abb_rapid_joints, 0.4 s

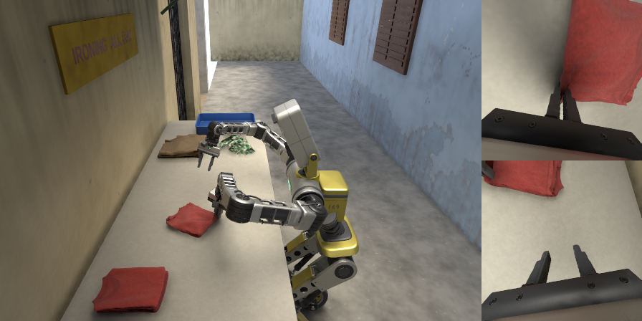R joints 113 53 -94 91 -77 83 -43, 518 -244 141, 29 22 -93, 95 -16 26, 44. L joints 110 21 -104 105 -85 70 143, 431 11 27, 22 -12 -97, 84 -49 25, 7. Torso joints 232. Base. Camera 286 1227 923, 3 -89 -45, -100 -3 -1
T_ROB_R: MoveAbsJ [113.2,53.3,-94.2,91.1,-76.6,82.7,-43.4], vmax, fine, tool0;
T_ROB_R: g_MoveTo 44.3;
T_ROB_L: MoveAbsJ [110.2,21.4,-104.4,105.4,-85.2,70.1,143.1], vmax, fine, tool0;
T_ROB_L: g_MoveTo 7.1;
Set_torso [232.0];
Set_base [0.0,0.0,0.0];

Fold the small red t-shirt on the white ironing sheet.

T_ROB_R: MoveAbsJ [113.1,53.4,-94.2,91.2,-76.7,82.6,-43.4], vmax, fine, tool0;
T_ROB_L: MoveAbsJ [111.8,30.1,-105.0,117.5,-85.0,68.5,134.4], vmax, fine, tool0;
T_ROB_L: g_MoveTo 4.6;
Set_torso [232.8];
Set_base [-0.1,0.0,0.0];
